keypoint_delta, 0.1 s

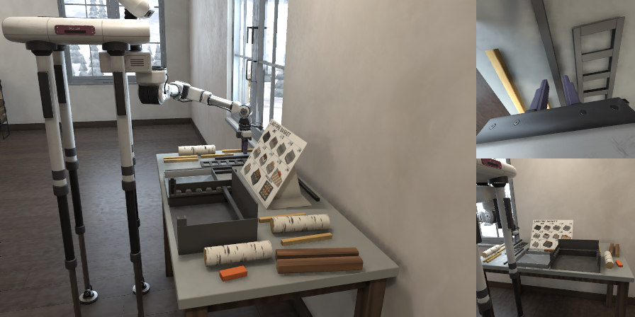R 45 623 1974, 0 100 0, 24 0 -97, 28. Base. Camera 1424, 1 32 95, 100 -2 0

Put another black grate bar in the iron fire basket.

R500508499
